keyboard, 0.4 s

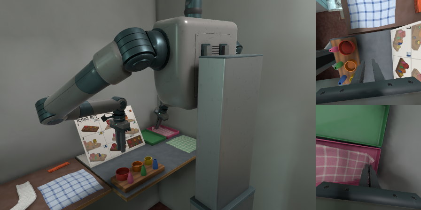R -22 631 1625, -29 91 29, -65 -41 64, 3. L -212 530 1044, 0 100 0, -70 0 71, 26. Base. Camera 658, 0 26 97, 100 2 0

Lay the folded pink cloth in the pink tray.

R> z25
